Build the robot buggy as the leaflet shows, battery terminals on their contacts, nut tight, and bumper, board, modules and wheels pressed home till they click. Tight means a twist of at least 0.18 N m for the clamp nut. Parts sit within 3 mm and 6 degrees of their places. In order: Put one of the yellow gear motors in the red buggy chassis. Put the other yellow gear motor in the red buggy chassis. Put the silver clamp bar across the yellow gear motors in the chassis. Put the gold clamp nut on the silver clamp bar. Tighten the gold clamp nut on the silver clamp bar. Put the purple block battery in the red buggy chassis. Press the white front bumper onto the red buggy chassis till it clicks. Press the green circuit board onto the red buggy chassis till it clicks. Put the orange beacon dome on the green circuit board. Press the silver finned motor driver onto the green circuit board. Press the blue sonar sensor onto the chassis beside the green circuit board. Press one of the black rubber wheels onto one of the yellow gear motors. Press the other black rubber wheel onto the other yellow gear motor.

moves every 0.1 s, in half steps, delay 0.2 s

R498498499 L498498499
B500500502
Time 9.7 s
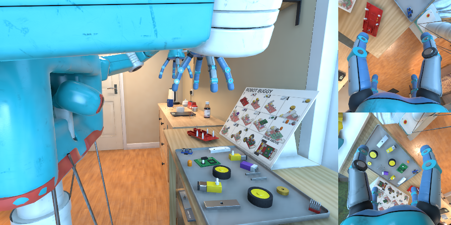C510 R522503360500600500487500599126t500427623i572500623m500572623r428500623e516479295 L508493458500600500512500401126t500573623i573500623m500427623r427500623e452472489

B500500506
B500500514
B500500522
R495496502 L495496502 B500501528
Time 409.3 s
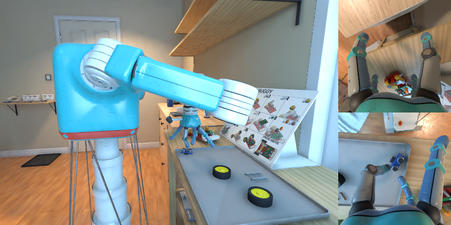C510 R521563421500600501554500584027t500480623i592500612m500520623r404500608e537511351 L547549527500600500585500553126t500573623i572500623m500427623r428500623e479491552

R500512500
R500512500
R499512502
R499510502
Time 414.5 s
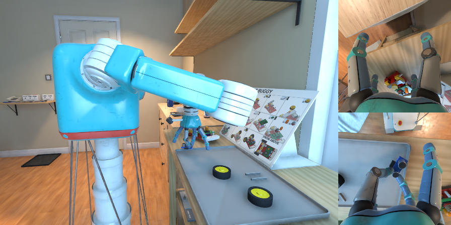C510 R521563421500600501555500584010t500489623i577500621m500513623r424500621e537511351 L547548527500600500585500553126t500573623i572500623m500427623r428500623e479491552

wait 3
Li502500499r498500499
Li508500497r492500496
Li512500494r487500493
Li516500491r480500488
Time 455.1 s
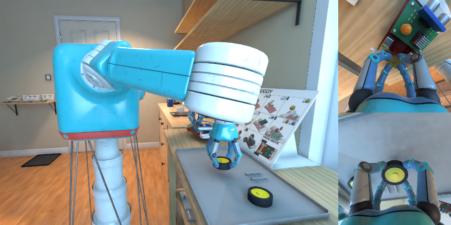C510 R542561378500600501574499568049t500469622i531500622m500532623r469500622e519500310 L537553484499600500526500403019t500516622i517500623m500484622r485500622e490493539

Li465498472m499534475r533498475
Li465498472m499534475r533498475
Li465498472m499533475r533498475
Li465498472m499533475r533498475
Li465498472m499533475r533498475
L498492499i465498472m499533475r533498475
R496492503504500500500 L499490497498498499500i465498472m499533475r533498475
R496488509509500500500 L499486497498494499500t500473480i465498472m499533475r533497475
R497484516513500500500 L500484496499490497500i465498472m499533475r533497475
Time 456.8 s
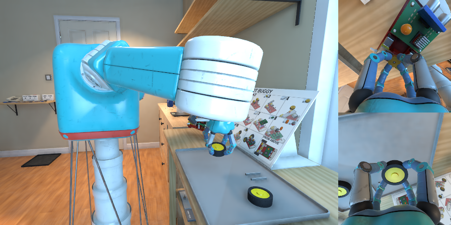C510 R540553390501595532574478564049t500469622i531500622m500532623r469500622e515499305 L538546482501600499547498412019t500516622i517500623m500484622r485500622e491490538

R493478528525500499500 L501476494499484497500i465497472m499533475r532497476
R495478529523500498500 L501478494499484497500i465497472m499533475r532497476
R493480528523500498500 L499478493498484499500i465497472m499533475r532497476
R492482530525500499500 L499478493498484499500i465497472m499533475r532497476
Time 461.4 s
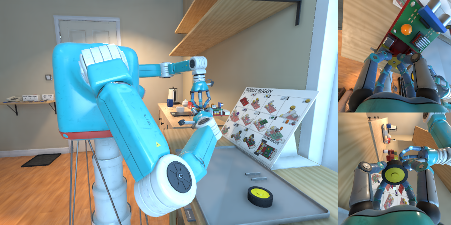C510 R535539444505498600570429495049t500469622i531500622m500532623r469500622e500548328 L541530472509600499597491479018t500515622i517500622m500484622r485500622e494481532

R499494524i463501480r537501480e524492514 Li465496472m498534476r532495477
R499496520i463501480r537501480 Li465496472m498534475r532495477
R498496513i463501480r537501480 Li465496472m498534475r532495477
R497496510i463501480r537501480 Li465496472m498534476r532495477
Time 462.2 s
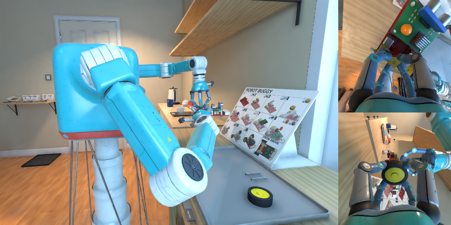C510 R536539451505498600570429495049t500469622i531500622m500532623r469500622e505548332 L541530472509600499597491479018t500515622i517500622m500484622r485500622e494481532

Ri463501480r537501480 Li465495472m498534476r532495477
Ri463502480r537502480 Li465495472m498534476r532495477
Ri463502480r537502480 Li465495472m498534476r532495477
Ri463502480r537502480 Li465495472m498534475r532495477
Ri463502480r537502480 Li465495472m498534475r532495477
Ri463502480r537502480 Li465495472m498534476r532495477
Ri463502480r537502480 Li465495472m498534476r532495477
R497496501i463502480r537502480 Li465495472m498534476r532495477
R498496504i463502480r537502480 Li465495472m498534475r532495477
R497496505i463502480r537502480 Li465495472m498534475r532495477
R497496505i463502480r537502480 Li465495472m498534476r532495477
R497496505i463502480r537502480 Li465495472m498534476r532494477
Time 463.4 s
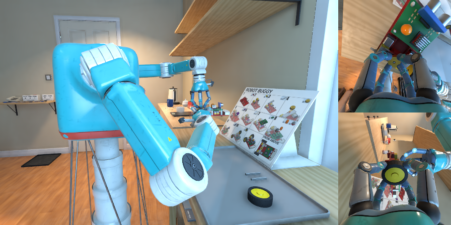C510 R536539452505498600570429495049t500469622i531500622m500532623r469500622e505547333 L541530472509600499597491479018t500515622i517500622m500484622r485500622e494481532

R499496506i463502480r537502480 Lt499474480i465495472m498534476r532494477
R500496509i463502480r537502480 Li465495472m498534475r532494477
R500496509i463502480r537502480 Li465495472m498534475r532494477
R499496506i463502480r537502480 Li465495472m498534475r532494477
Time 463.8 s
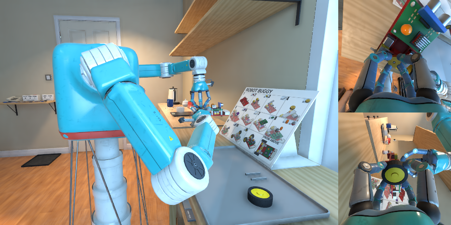C510 R536539454505498600570429495049t500469622i531500622m500532623r469500622e506547334 L541530472509600499597491479019t500516622i517500622m500484622r485500622e494481532

R498496504i463502480r537502480 Li465495472m498534475r532494477
R498494504i463502480r537502480 Li465495472m498534475r532494477
Ri463502480r537502480 Li465495472m498534475r532494477
Ri463502480r537502480 Li465495472m498534475r532494477
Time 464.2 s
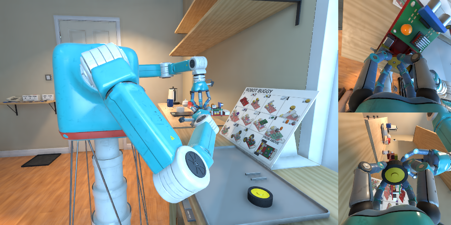C510 R536539455505498600570429495049t500469622i531500622m500532623r469500622e507547335 L541530472509600499597491479019t500516622i517500622m500484622r485500622e494481532

Ri463502480r537502480 Li465495472m498534475r532494477
Ri463502480r537502480 Li465495472m498534475r532494477
Ri463502480r537502480 Li465495472m498534475r532494477
Ri463502480r537502480 Li465494472m498534475r532494477
Ri463502480r537502480 Li465494472m498534475r532494477
Ri463502480r537502480 Li465494472m498534475r532494477
Ri463502480r537502480 Li465494472m497534475r532494477
Ri463502480r537502480 Li465494472m497534475r532494477
R497496501i463502480r537502480 Li465494472m497534475r532494477
Ri463502480r537502480 Li465494472m497534475r532494477
R498496504i463502480r537502480 Li465494472m497534475r532494477
R497496505i463502480r537502480 Li465494472m497534475r532494477
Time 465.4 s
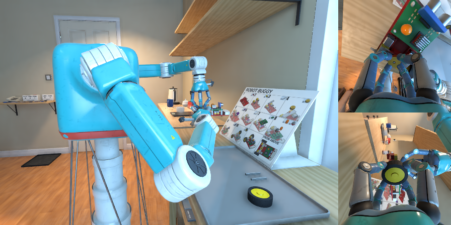C510 R536539455505498600570429495049t500469622i531500622m500532623r469500622e507547335 L541530472509600499597491479019t500516622i517500622m500484622r485500622e494481532

R497496505i463502480r537502480 Li465494472m497534475r532494477
R499496506i463502480r537502480 Li465494472m497534475r532494477
R499494506i463502480r537502480 Lt499474481i465494473m497534476r532494478
R499494506i463502480r537502480 Li465494472m497534475r532493477
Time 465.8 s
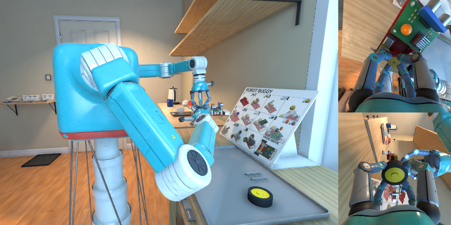C510 R536539457505498600570429495049t500469622i531500622m500532623r469500622e508547336 L541530473509600500597491479019t500516622i517500622m500484622r485500622e494481532

R498494508i463502480m500462479r537502480 Lt499474481i465494472m497534475r532493478
R498492508i463502480r537502480 Lt499474481i465494472m497534475r532493478
R499492506i463502480r537502480 Lt499474481i465494472m497534475r531493478
R499492506i463502480r537502480 Li465494472m497534475r531493477
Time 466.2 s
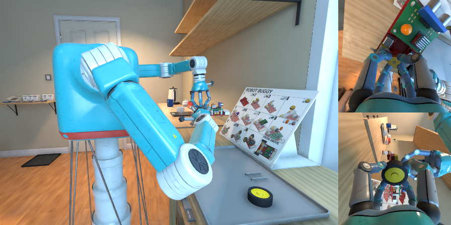C510 R536539457505499600571429496049t500469622i531500622m500531622r469500622e508547337 L541530473509600500597491480019t500516622i517500623m500484622r485500622e494481532

Ri463502480r537502480 Lt499474481i465494472m497534475r531493478
Ri463502480r537502480 Lt499474481i465494472m497534475r531493478
Ri463502480r537502480 Lt499474481i465494472m497534475r531493478
Ri463502480r537502480 Lt499474481i465494472m497534475r531493478
Ri463502480r537502480 Lt499474481i465494472m497534475r531493478
Ri463502480r537502480 Lt499474481i465494472m497534475r531493478
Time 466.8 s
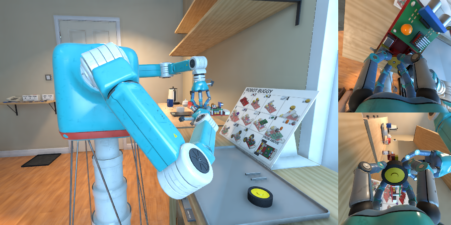C510 R536539458505499600571429496049t500469622i531500622m500531622r469500622e509547337 L541530473509600500597491479019t500516622i517500622m500484622r485500622e494481532

Ri463502480r537502480 Lt499474481i465494472m497534475r531493478
Ri463502480r537502479 Lt499474481i465494472m497534475r531493478
Ri463502480r537502479 Lt499474481i465494472m497534475r531493478
R499492502i463502480r537502479 Lt499474481i465494472m497534475r531493478
R500494500i463502480r537502480 Lt499474481i465494472m497534475r531493478
R499494497i463502480r537502480 Lt499474481i465494472m497534476r531493478
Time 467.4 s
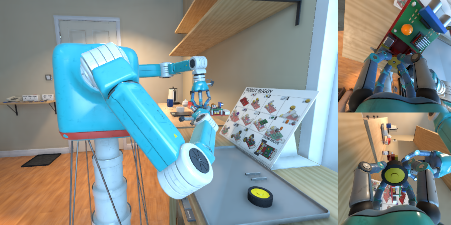C510 R536539458505499600570429496049t500469622i531500622m500531622r469500622e509547337 L541530473509600500597491479019t500516622i517500622m500484622r485500622e494481532

R499494497i463502480r537502480 Lt499474481i465493472m497534476r532493478
R498496495i463502480r537502480 Lt499474481i465493472m497534476r532493478
R499496493i463502480r537502480 Lt499474481i465493472m497534475r532493478
R499496493i463502480r537502480 Lt499474481i465493472m497534476r532493477
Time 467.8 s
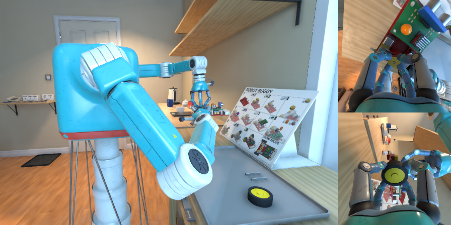C510 R536539457505499600571429496049t500469622i531500622m500531622r469500622e508547336 L541530472509600499597491479019t500516622i517500622m500484622r485500623e494481532

R499498493i463502480r537502480 Lt499474481i466493473m497534476r532493477
R499498493i463502480r537502480 Lt499474481i466493473m497534476r532493477
Rt500526488i463502480r537502480 Lt499474481i466493473m497534476r533493477
R498496495i463502480r537502480 Lt499474481i466493473m497534476r533493477
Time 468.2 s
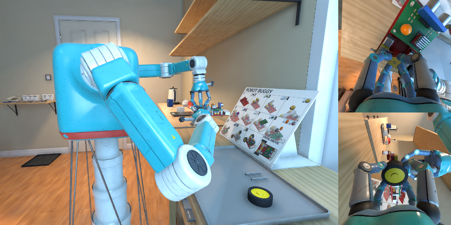C510 R536539456505499600570429496048t500469622i531500622m500531622r469500622e507547336 L541530472509600499597491479019t500516622i516500622m500484622r484500623e494481531

Ri463502480r537502480 Lt499474481i466493473m497534476r533493477
Ri463502480r537502480 Lt499474481i466493473m497534476r533493476
Ri463502480r537502480 Lt499474481i466493473m497534476r533492476
Ri463502480r537502480 Lt499474481i466493473m497534476r533492476
Ri463502480r537502480 Lt499474481i466493473m497534476r533492476
Ri463502480r537502480 Lt499474481i466493473m497534476r533492476
Ri463502480r537502480 Lt499474481i466493473m497534476r533492476
Rt500520492i471502487m500470486r529502487 Lt499474481i466493473m497534476r533492476
Rt500507498i489501497m500489497r511501497 Lt499474481i466493473m497534476r533492476
R499496497t500499500i501500500m500501500r499500500 Lt499474481i466493473m497534476r533492476
R500496500t500498500i502500500m500502500r498500500 Lt499474481i466493473m497534476r533492475
R499496502t500497500i503500500m500503500r498500500 Lt499474481i466493473m497534476r533492475
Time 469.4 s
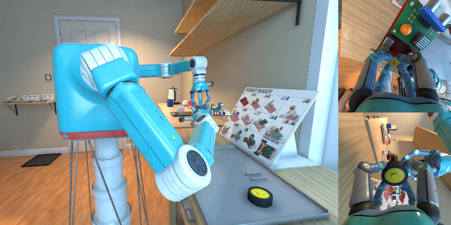C510 R536539456505499600570429496051t500468623i532500623m500533623r468500623e507547336 L541530472509600499597491479019t500516622i516500622m500484622r484500623e494481531

Rt500497500i503500500m500503500r497500500 Lt499474481i466493473m497534476r533492475
Rt500488500i511500500m500510500r489500500 Lt499475481i466493473m497534475r533492476
Rt500487500m500510500 Lt499475481i466493473m497534475r533492475
Rt500491500 Li466492474m497534476r533492476
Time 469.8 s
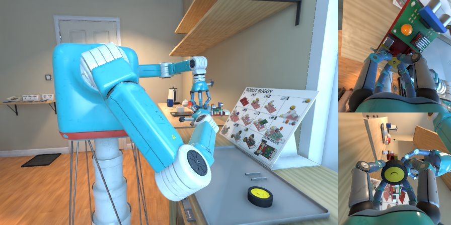C510 R536539456505498600570429495060t500463623i537500623m500537623r464500623e507547336 L541530472509600499597491479019t500516622i516500622m500484622r485500623e494481532

Rt500498500r496500500 Li466492474m497534476r533492476
Lt499475481i466492473m497534475r533492475
R496496498 Lt499475481i466492473m497534475r533492475
R497496492 Lt499475482i466492474m497534476r533492476
R498496486 Lt499475482i466492474m497534476r533492476
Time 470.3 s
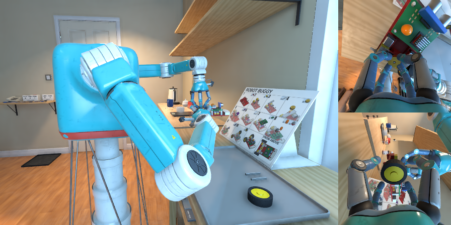C510 R536539456505498600570429495076t500455623i545500623m500544623r456500623e507547336 L541530472509600499597491479019t500516622i516500622m500484622r485500623e494481532

R498496477 Lt499475482i467492474m496534476r533492476
R497494470 Lt499475481i467492473m496534475r533492475
R495494464 Lt499475481i467492473m496534475r533492475
R496494462 Lt499475482i467492474m496534476r533492475
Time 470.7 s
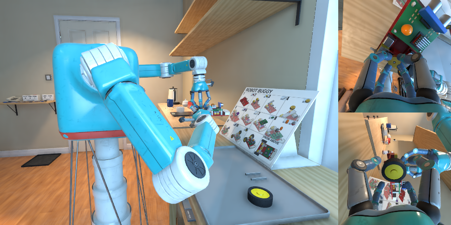C510 R536539452505499600570429495076t500455623i545500623m500545623r456500623e505548332 L541530472509600499597491479019t500516622i517500622m500484622r485500623e494481532

R497496465 Lt499475482i467492474m496534476r533492475
R496496471 Lt499475482i467492474m496534476r533492475
R497496479 Li467492474m496534475r533492475
R498496486 Lt499475482i467492475m496534476r533492475
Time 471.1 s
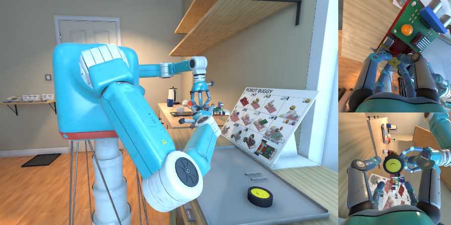C510 R536539445505499600570429495076t500455623i545500623m500545623r456500623e500548327 L541530472509600499597491479019t500516622i516500622m500484622r485500623e494481532

Lt499475482i467492475m496534476r534492475
Lt499475482i467492475m496534476r534492475
Lt499475482i467492475m496534476r534492475
Lt499475482i467492475m496534476r534492475
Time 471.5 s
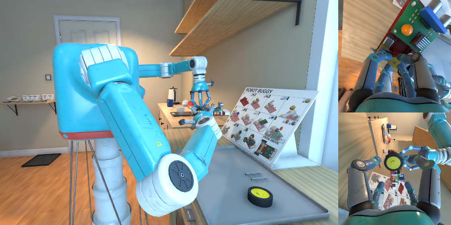C510 R536538442505498600570429495076t500455623i545500623m500545623r456500623e499548326 L541530472509600499597491479019t500516622i516500622m500484622r485500623e494481532

Lt499475482i467492475m496534476r534492475
Lt499475482i467491475m496534476r534492475
R498498499 Lt499475482i467491475m496534476r534492475
R499498493496500498500 L498492499498506499500t499475482i467491475m496534476r534492475
R502498487494500499500 L498492499498512499500t499475482i467491475m496534476r534492475
R503498479489498499500 L498494499500518500500t499475482i467491474m496534475r534492474
R504498473487498498500 L497496501500522500500t499475482i467491475m496534475r534492474
R507498468486498497500 L498494499500526500500t499475482i467491475m496534476r534492474
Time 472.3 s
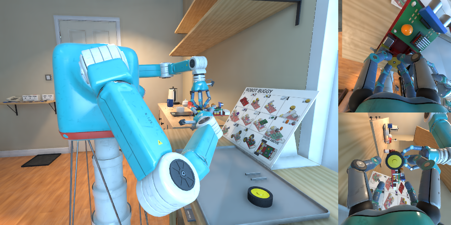C510 R536539441505502600570429498076t500455623i545500623m500545623r456500623e501545323 L541530472509600498596491473019t500516622i516500622m500484622r485500623e494481532

R507498463484496497500 L498492499500530500500t499475482i467491475m496534476r534492474
R507498463481496497500e518452464 L498494499499532502500t499475482i467491475m496534476r534492474
R507498463481496497500 L498494499499532502500t499475482i467491475m496534475r534492474
R506498465482496496500 L498494499498530499500t499475482i467491475m496534475r534492474
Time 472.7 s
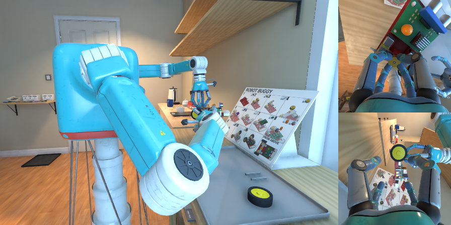C510 R538540433503514599569428508076t500455623i545500623m500545623r456500623e504536315 L541530472507600496588492454019t500516622i516500622m500484622r485500623e494482532

R506500465484496497500 L498494499498530499500t499475482i467491475m496534476r534492474
R506500465483498498500 L498494499500530500500t499475482i467491475m496534476r534492474
R508500466481498497500 L498494499499530502500t499475482i467491475m496534476r534492474
R507500463482496496500 L498494499499532502500t499475482i467491475m496534475r534492474
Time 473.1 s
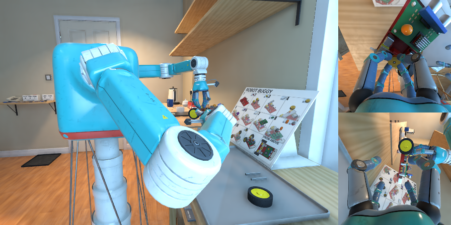C510 R539541425500527596567429520076t500455623i545500623m500545623r456500623e505528309 L541530472505600494575492434019t500516622i516500622m500484622r485500623e494482532

R506500461483496498500 L497494501498532499500t499475482i467491475m496534475r534492473
R508500461483496498500 L497494501498530499500t499475482i467491475m496534475r534492473
R509498464482496496500 L498494499498530499500t499475482i467491475m496534475r534492473
R508498466481498497500 L498494499501530498500t499475482i467490475m496534476r534492474
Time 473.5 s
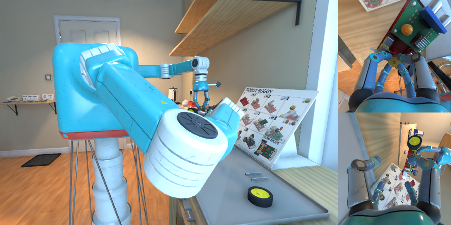C510 R541542417499540592566431531076t500455623i545500623m500545623r456500623e506520305 L541530472503600493557493418019t500516622i516500622m500484622r485500623e494483532

R506498465483498498500 L498494499501532498500t499475482i468490475m496534475r534492474
R506498465484496497500 L498492499498532499500t499476482i468490475m496534475r534492474
R508498466482496496500 L498492499498530499500t499476482i468490475m496534475r534492474
R509498464481496497500 L500494500500530500500t499476483i467490476m496534476r534492474
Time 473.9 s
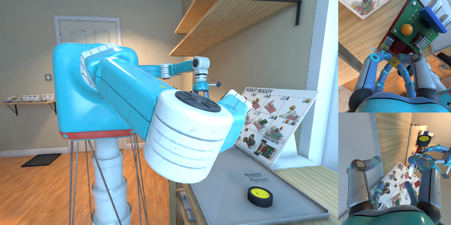C510 R543543409498552585564435541076t500455623i545500623m500545623r456500623e506513302 L541530472501600493536493407019t500516622i517500622m500484622r485500623e494483532

R507500463483496498500e501464489 L500494500500530500500t499476482i468490475m496534475r534492473
R507500463483498498500 L498494499500532500500t499476483i468490476m496534475r534492474
R507500463481498497500 L496494498498532499500t499476483i468490475m496534475r534492474
R508500461482496496500 L498496499498530499500t499476483i468490476m496534475r534492474
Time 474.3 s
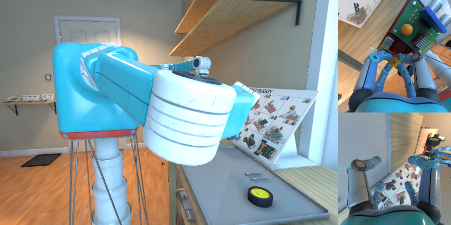C510 R545543401496563578561440552076t500455623i545500623m500545623r456500623e506505299 L541530472499600493513493401019t500516621i517500622m500484622r485500623e495483531

R508500461484496497500 L498494499500530500500t499476482i468490475m496534475r534492473
R507498463483498498500 L498494499500530500500t499476483i468490475m496534475r534492473
R507498463481498497500 L498494499498530499500t499476483i468490476m495534476r534492474
R506500465481496497500 L498494499498532499500t499476483i468490476m495534475r534492474
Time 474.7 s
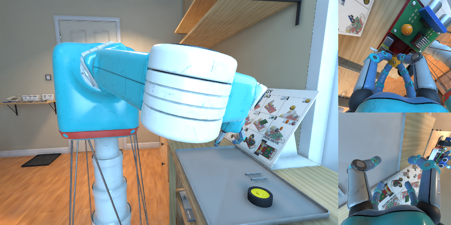C510 R547545392496573568559447561076t500455623i545500623m500545623r456500623e506500298 L541530472497600493489493401019t500516621i517500622m500484622r485500623e495483530

R508500466481496497500 L498494499500532500500t499476483i468490476m495534475r534492474
R508500466484496497500 L498492499500530500500t499476483i468490476m495534475r534492474
R509500464484498497500 L496494498500530500500t499476483i468490475m495534475r534492473
R507500463481498497500 L496494498500530500500t499476483i468490475m495534475r534492473
